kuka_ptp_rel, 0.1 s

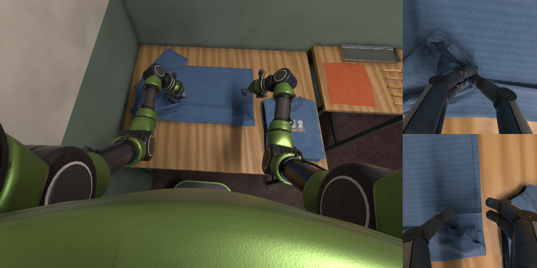R joints 9 17 74 43 -84 72, 634 -224 86, 31 1 -95, 1 -100 0, 53, tips 0 -36 145, 12 34 146, -12 34 147. L joints 2 20 65 41 -83 82, 604 171 42, 9 0 -100, 2 -100 0, 0, tips 0 5 145, 12 2 145, -12 -4 148. Torso joints 734. Base. Camera 89 4 913, 34 3 -94, 7 -100 0

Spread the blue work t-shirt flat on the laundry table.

L: PTP_REL {A1 -0.36, A2 0.98, A3 -1.59, A4 0.06, A5 0.70, A6 -0.14}
